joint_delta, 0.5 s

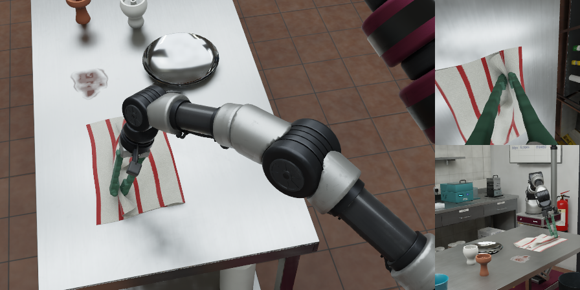R joints -39 61 7 48 9 58 36, 557 559 931, -1 33 -94, -4 94 33, 3. Torso joints 184. Camera -240 503 2044, 61 -13 -78, -21 -98 0

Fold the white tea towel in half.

R500503500494500504500527
